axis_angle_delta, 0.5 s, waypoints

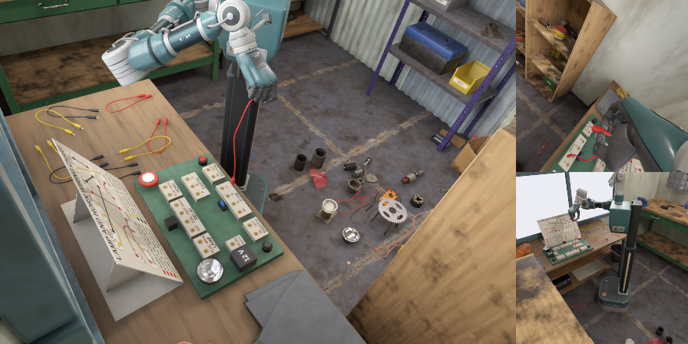R 393 109 1165, 0 0 -100, 54 84 0, 1, tips 18 35 107, 19 56 108, 6 46 62, -10 43 56, -22 42 50. Base. Camera 1211 182 1791, -67 -3 -74, -19 97 14

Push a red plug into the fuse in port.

position: -0.7 -0.5 -1.4; rotation: -0.68 0.70 0.23 0.1; gripper: 0.0; thumb: 0.1 0.8 -0.4; index: 0.1 -0.7 -0.4; middle: 0.0 0.0 0.0; ring: 0.0 0.0 0.0; little: 0.1 0.0 0.0
